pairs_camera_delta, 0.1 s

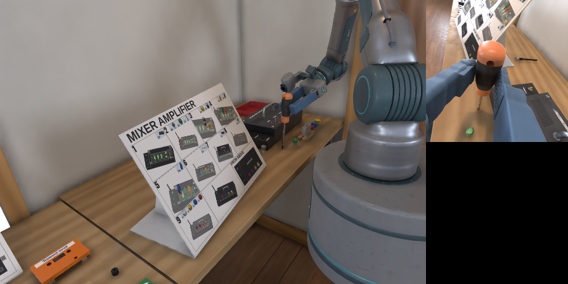R 243 -121 975, -77 59 -23, -49 -33 81, 31. Base. Camera 1282, -7 -90 -43

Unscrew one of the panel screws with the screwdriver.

position x=+0 y=+6 z=+4 rotation rx=+7.1 ry=+4.2 rz=-9.5 grip=-9 | base forward=+0 left=+0 turn_left=+0.0
